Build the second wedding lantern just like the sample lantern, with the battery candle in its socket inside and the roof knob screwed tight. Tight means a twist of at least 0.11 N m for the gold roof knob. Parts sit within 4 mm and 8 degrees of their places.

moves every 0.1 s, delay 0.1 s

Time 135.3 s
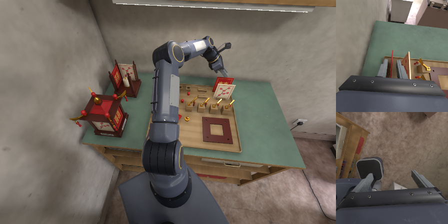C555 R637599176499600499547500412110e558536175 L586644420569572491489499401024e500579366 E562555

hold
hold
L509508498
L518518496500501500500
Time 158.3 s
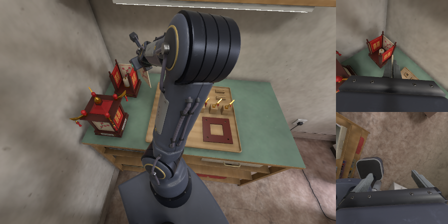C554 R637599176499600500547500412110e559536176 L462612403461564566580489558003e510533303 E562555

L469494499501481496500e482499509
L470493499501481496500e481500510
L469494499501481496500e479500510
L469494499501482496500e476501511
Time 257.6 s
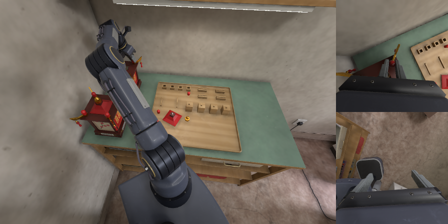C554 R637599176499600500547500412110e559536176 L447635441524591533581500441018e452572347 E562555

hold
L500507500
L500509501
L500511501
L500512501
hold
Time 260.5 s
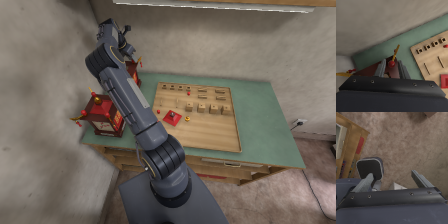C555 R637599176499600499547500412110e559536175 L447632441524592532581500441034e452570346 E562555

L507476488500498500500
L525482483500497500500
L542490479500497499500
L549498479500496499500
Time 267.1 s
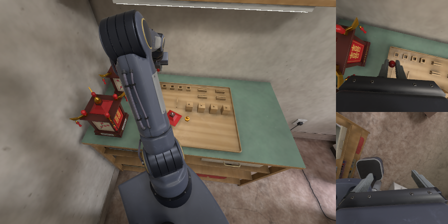C555 R637599176499600500547500412110e559536175 L482635421499591540600499504018e477543329 E562555

L447491510500488500500e492506505
L447492510500488500500
L445493511500488501500
L443495512500488501500
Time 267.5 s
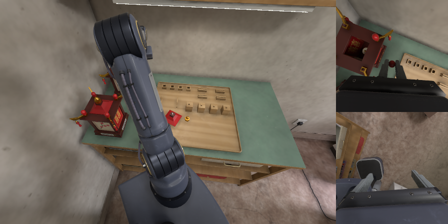C555 R637599176499600500547500412110e559536175 L461631425493592539598499520018e473546331 E562555

L445496513501488500500
L445497515501488500500
L450498520501490500500
L455500525500492500500
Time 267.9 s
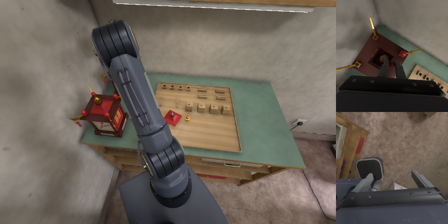C555 R637599176499600500547500412110e559536175 L438629431486592538593499537018e467552337 E562555

L461502526500494501500
L469504524501496501500
L479504518
L486504511
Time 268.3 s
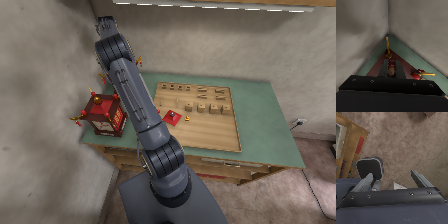C555 R637599176499600500547500412110e559536175 L422630441482592536589499545018e461566348 E562555

L494502504
hold
L500499499
hold
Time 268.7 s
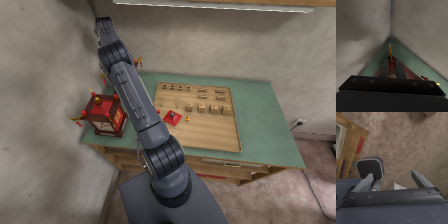C555 R637599176499600499547500412110e559536175 L418632444482591537589499545018e459571351 E562555

hold
L500500499499500499500
L500502499
L501503499
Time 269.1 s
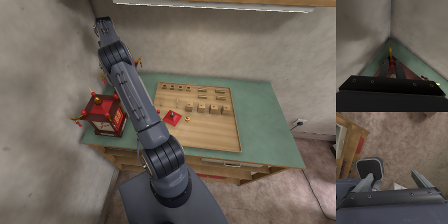C555 R637599176499600499547500412110e559536175 L418632444483592536589499545018e459571351 E562555

L500503499
L500502499
L500503499
L500503499
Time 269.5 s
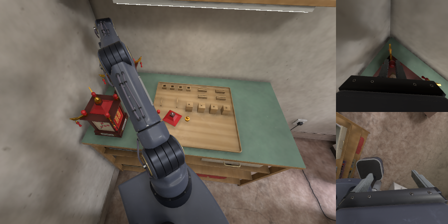C555 R637599176499600499547500412110e559536175 L418634444483592536589499545018e459572352 E562555

L500502499
hold
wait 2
L500501499
L500502499
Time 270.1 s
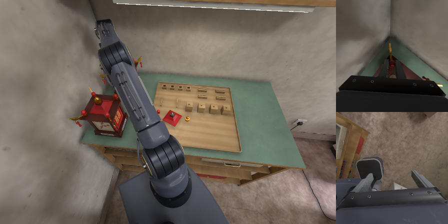C555 R637599176499600499547500412110e559536175 L418635444483592536589499545018e459572352 E562555

L500504499
L500505499
L500507500
L500509500
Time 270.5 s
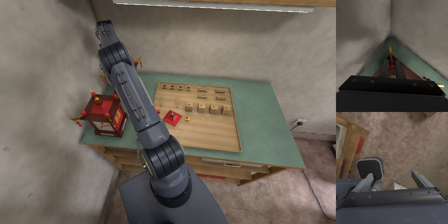C554 R637599176499600500547500412110e559536176 L418636444482592536589499545018e459572352 E562555

L500510500499500499500
hold
hold
hold
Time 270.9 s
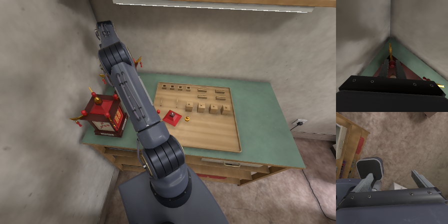C554 R637600176499600500547500412110e559536176 L418636445482591537589499545018e458573352 E562555

L500506499
L500503498
L500499498
L501496498
L500495499
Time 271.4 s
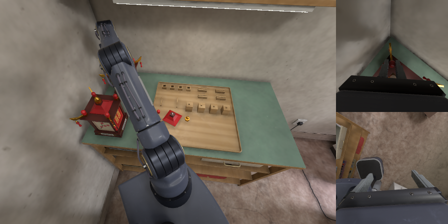C555 R637599176499600499547500412110e559536175 L418635444483592536589499546018e459572352 E562555

hold
L500497499
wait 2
L500499499
L500500499500500500516
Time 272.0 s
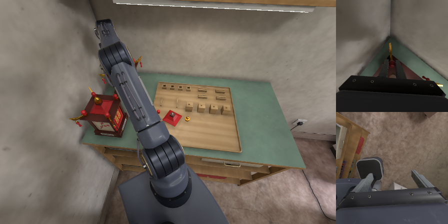C555 R637599176499600499547500412110e559536175 L418635444483592535589499545018e459572352 E562555

L500501499
hold
L500499498
hold
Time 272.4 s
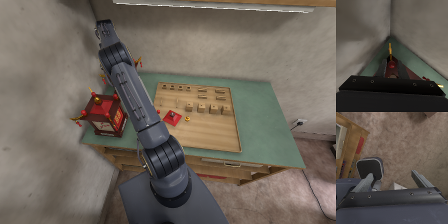C555 R637599176499600499547500412110e559536175 L418635444483592535589499545035e459573352 E562555

hold
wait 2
L501492498
L502484495
L507477489501501500500e502481487
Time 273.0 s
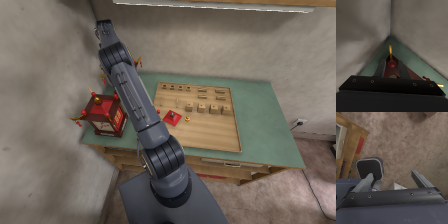C555 R637599176499600499547500412110e559536175 L418635444483592535589499545034e459572352 E562555

L513477481501502501500e505471479
L525483472501503501500e512459470
L534492464500505501500
L537497461500508500500
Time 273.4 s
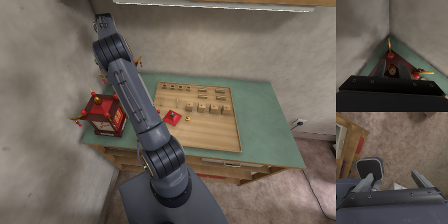C555 R637599176499600499547500412110e559536175 L424626437483591537590499543034e462560343 E562555

L536500461500510500500
L536502462500512500500
L536504463499512499503
L535504463499512499500
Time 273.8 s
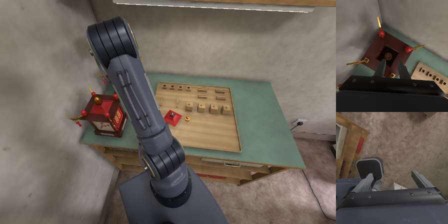C554 R637599176499600499547500412110e559536176 L439626422487591539595500531034e470546329 E562555

L534505463499512500500
L533506464500512500500
L533508465500512499495
L532512465499512499500
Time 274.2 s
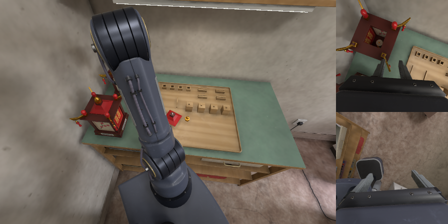C554 R637599176499600499547500412110e559536176 L455629405495591541599500512037e481537316 E562555

L532518465499513500500
L531523466500513500505
L529526467500512500500
L528529467499512500500
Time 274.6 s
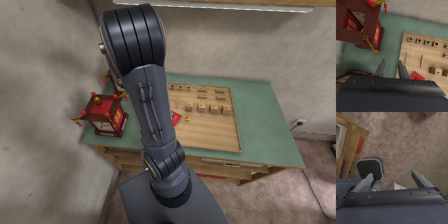C554 R637599176499600499547500412110e559536176 L466635393502591541600500496032e486534311 E562555

L526531469499512499500
L522533470500510499500
L520535471500508500500
L514531477500506500500
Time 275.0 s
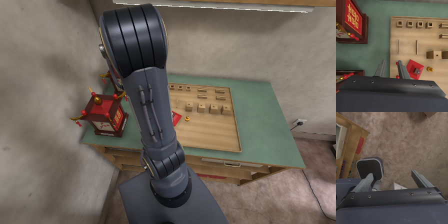C554 R637599176499600500547500412110e559536176 L477648381508591540598499480032e486534310 E562555

L509526484500504500500
L506523489500503500500
L506522491
L504520497500502500500
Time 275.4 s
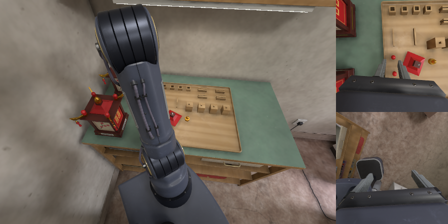C554 R637599176499600500547500412110e559536176 L482661373511591539597500474032e481537318 E562555

L502518503
L502519506
L503519506
L503519507
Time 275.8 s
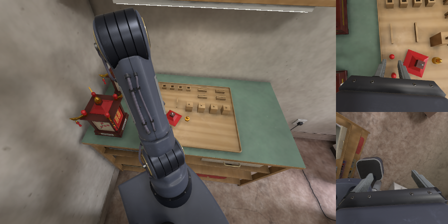C554 R637599176499600500547500412110e559536176 L484668373511592539596500473032e477541324 E562555

L502519508
L501519509
L501516507
L500511505
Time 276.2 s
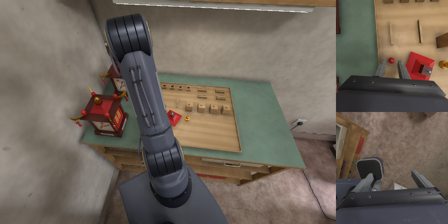C554 R637599176499600500547500412110e559536176 L485676377511591539596500472032e478547335 E562555

L500506503e506506510
L500504502e506504507
Le504502504
hold
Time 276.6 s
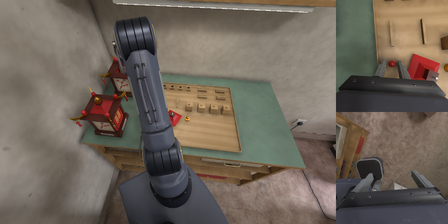C554 R637599176499600500547500412110e559536176 L485680378511591539596500472032e480550340 E562555

hold
hold
hold
L499499499500500500468
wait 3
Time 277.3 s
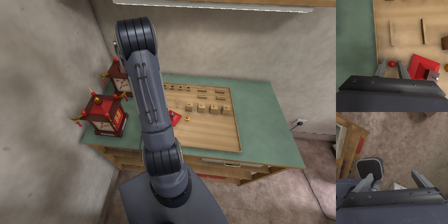C554 R637599176499600500547500412110e559536176 L485680378511591539596500472032e480550340 E562555

hold
hold
hold
hold
L500488500e503491488
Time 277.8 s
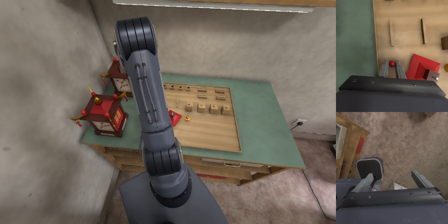C554 R637599176499600500547500412110e559536176 L485680378511591539596500472019e480550340 E562555

L500476500e499483475
L500473501e495482471
L498479501500499500500e493487477
L498483503e496491481
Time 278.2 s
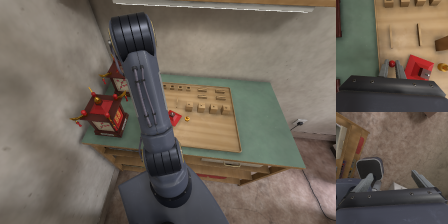C554 R637599176499600500547500412110e559536176 L485673378511591539596500472019e479545333 E562555

L498483503500499499500e500491483
L498483503500499500500e504491484
L498483502500499500500
L498480504500499500500
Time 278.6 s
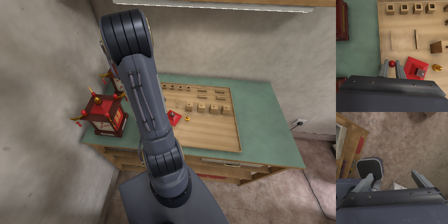C554 R637599176499600499547500412110e559536176 L484665380511591539597500474019e480540324 E562555

L497476506500498500500
L495472508499498500500
L491469509499497500500
L485462512500496500500
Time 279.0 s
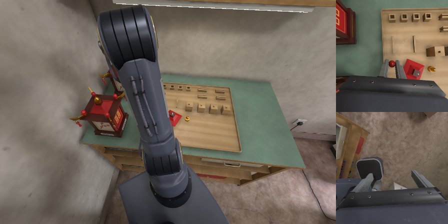C554 R637599176499600499547500412110e559536176 L483655383510591539597500476019e482536315 E562555

L478458513500496500500
L470456514500496500500
L464459515500496500500
L460465517500496500500
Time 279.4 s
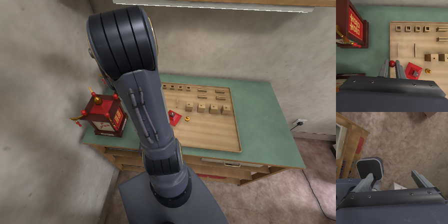C554 R637599176499600500547500412110e559536176 L475640387508591540598500481019e483534307 E562555

L458474518500495500500
L457484520500495500500
L456491521500495500500
L454495523500496500500
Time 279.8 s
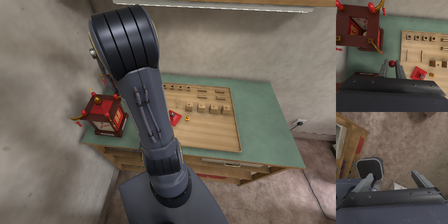C554 R637599176499600500547500412110e559536176 L458628395506592540599499487019e483535310 E562555

L453496523501496500500
L451497524501495500500
L451499525500495501500
L453503526500496501500
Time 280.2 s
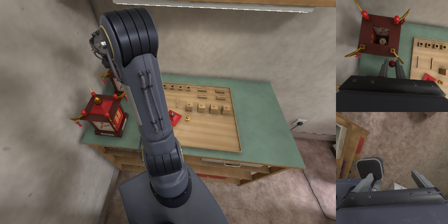C554 R637599176499600500547500412110e559536176 L439627404504592540600499493019e481540324 E562555

L457507524501497500500
L462509520
L470509515501499500500
L479507510
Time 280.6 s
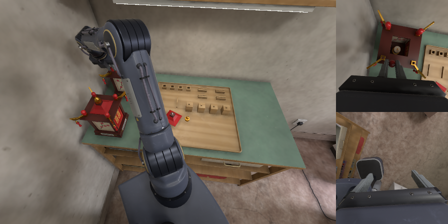C555 R637599176499600500547500412110e559536175 L421629414502592540600499498019e474550339 E562555

L488505506
hold
hold
hold
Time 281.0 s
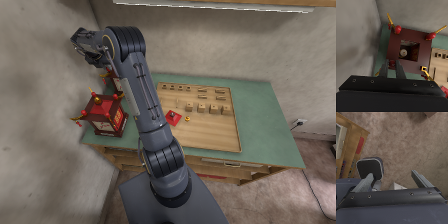C555 R637599176499600500547500412110e559536175 L415632417502591541600499498019e470555343 E562555

hold
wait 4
L500499500
hold
hold
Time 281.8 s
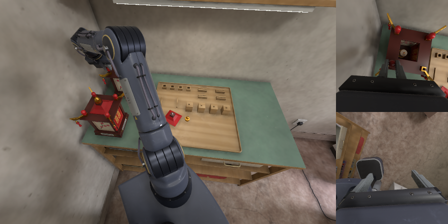C555 R637599176499600499547500412110e559536175 L415632417501591541600499498019e471555343 E562555

hold
L500501500
L500503500499500500500
L500504500
L500503500
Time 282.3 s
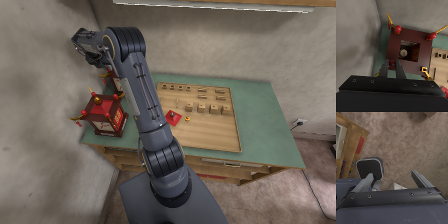C555 R637599176499600499547500412110e559536175 L415633417501592540600499498019e470556343 E562555

L501502500
L501502499
L500503499
hold
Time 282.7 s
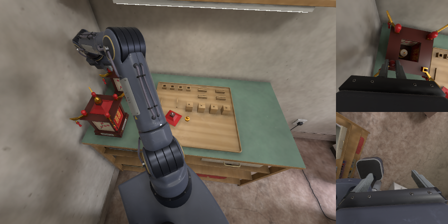C555 R637599176499600499547500412110e559536175 L416634417501592540600499498019e470556344 E562555

L500501499
L500500499
hold
hold
L500502499
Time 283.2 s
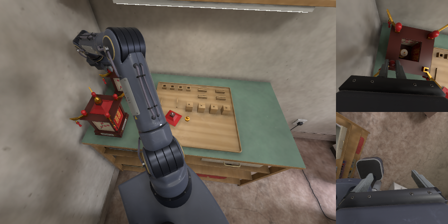C555 R637599176499600499547500412110e559536175 L416635417501592540600499498019e470556344 E562555

L500504499
L500505500
L500506500
L500507500
